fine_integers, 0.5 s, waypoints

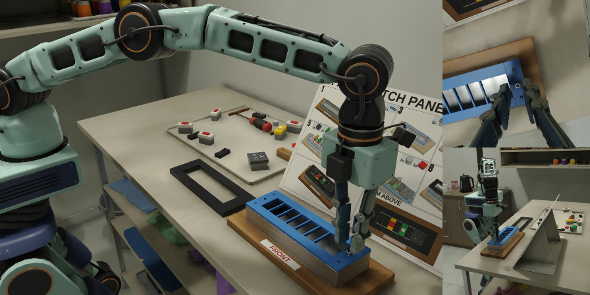R 397 -588 103, 1 0 -100, -2 -100 0, 20. Base. Camera -70 -933 545, 49 76 -44, 82 -56 -6
39713,-58767,10315,-31391,269,-165,2022,0,0,0

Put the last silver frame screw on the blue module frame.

40112,-47497,12744,-31419,4,-47,4622,-9,-16,0
